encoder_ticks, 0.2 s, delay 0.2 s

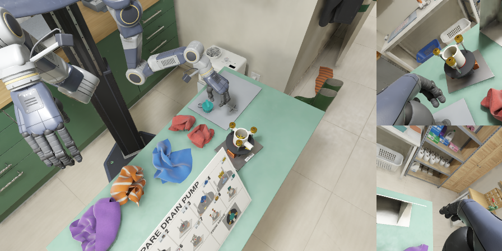R joints -38 82 23 81 -44 -116 -9, 544 -60 527, 0 0 -100, 100 0 0, 96, tips 15 -12 123, 21 106 124, 4 106 125, -13 107 122, -28 104 102. L joints 93 -1 -43 115 11 -79 -18, 346 439 158, 0 0 -100, -86 -51 0, 28, tips 15 -25 125, 24 -68 125, 6 -68 125, -10 -41 66, -22 -39 60. Torso joints 763. Base. Camera 929 82 966, -54 20 -82, 44 90 -7
1614,2985,2309,2975,1545,731,1947,96,15,-12,123,21,106,124,4,106,125,-13,107,122,-28,104,102,3102,2038,1558,3357,2174,1150,1846,28,15,-25,125,24,-68,125,6,-68,125,-10,-41,66,-22,-39,60,763,0,0,2048

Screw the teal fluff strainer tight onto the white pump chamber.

1614,2986,2309,2974,1545,731,1947,96,15,-12,123,21,106,124,4,106,125,-13,107,122,-28,104,102,3046,1914,1649,3398,2019,1229,1961,27,15,-25,124,23,-68,125,6,-68,125,-10,-41,65,-21,-39,60,762,0,0,2048
